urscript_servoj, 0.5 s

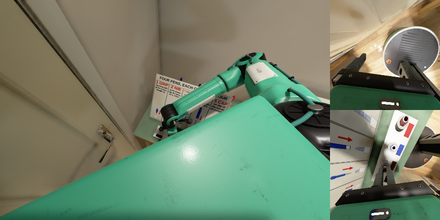R joints 59 43 -109 119 -131 72 16, 348 -184 886, -3 -6 -100, -95 31 1, 11. L joints -36 24 -20 94 8 -53 25, 130 290 646, 0 0 -100, 0 -100 0, 110. Torso joints 845. Base. Head -26 60. Camera 112 -29 1619, 45 -22 -87, -43 -90 0
servoj([1.0215, 0.7546, -1.9110, 2.0725, -2.2917, 1.2649, 0.2770]) # right
rq_move(230) # right
servoj([-0.6211, 0.4172, -0.3434, 1.6399, 0.1428, -0.9164, 0.4353]) # left
rq_move(0) # left
set_torso([0.845])
set_base([0.000, 0.000, 0.0000])
set_head([-0.4499, 1.0501])

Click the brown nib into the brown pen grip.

servoj([1.0118, 0.7497, -1.9139, 2.0596, -2.3015, 1.2576, 0.2768]) # right
rq_move(255) # right
servoj([-0.6202, 0.4171, -0.3435, 1.6405, 0.1432, -0.9182, 0.4351]) # left
set_base([0.000, 0.000, 0.0001])
